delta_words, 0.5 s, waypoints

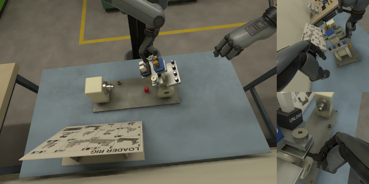R 42 592 422, 46 78 -41, -88 47 -9, 11, tips 15 23 124, 24 53 123, 6 49 121, -14 42 56. L 291 409 321, 0 100 0, 94 0 35, 19, tips 16 -22 124, 26 -71 125, 6 -44 75, -13 -40 66. Base. Camera 752, -5 92 40, 100 5 0

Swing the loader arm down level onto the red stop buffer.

R left 15 down 7 tipaway 1 tipright 4 close 11t507541484i499490495m500492495r500500500 L left 3 up 1 tipaway 0t500500500i499500500m500500500r500500500
